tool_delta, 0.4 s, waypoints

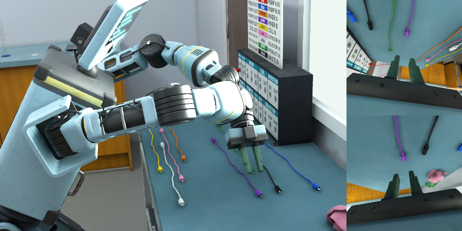R 193 603 1290, 14 76 -64, 98 0 21, 24. L 112 559 1675, -13 76 64, -98 -1 -19, 24. Base. Camera 1540, -2 32 95, 100 6 0

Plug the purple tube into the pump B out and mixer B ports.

R500501502 L528499533499501499500 B500500500
